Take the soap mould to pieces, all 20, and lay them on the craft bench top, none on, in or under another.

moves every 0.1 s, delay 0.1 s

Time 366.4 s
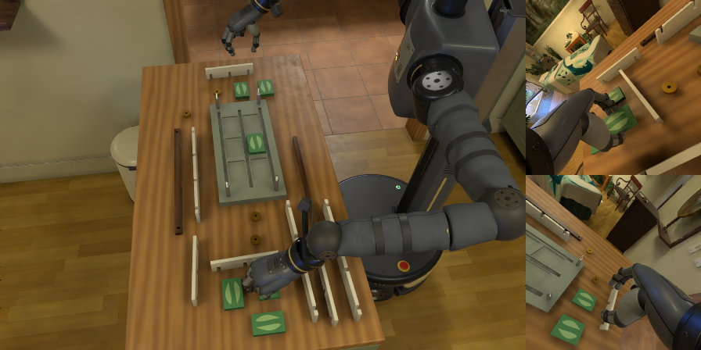C553 R489692516500600500401500486048t515515624i524578625m506578625r490541565l478539560e556640589 L507720342500600500599500514040t515480624i524425625m506425625r490457557l478458551e609656347

hold
hold
R501499501
hold
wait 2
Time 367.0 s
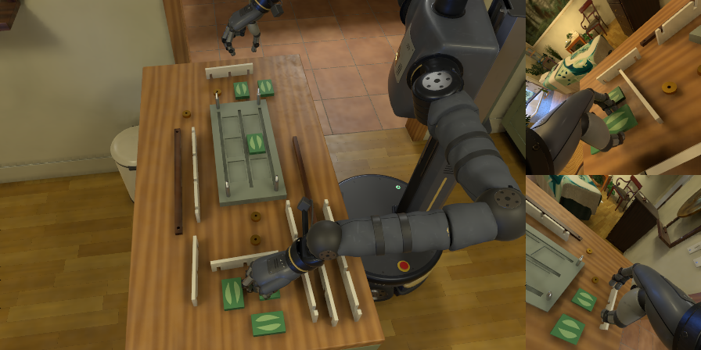C553 R489691516500600500401500486048t515515624i524578625m506578625r490541565l478539560e556640589 L507720343500600500599500514040t515480624i524425625m506425625r490457557l478458551e609656347

R500500500 L500508501500501500500
L500515501
L499513501
L499509500
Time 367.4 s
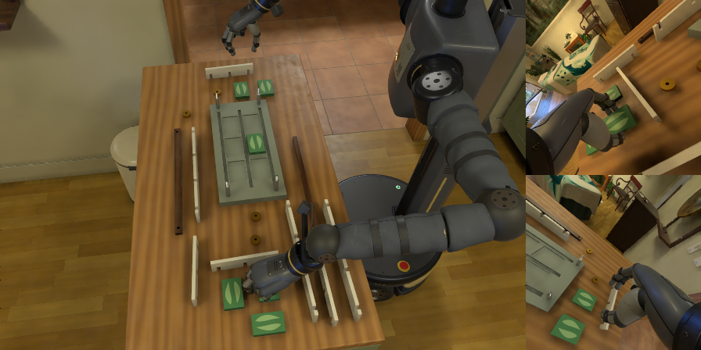C553 R489692516500600500401500486048t515515624i524578625m506578625r490541565l478539560e556640589 L507724343500600500599500513040t515480624i524425625m506425625r490457557l478458551e608656347

hold
hold
hold
Lt501488498i499506499m500506499
L501498500t500499500i500501500m500501500
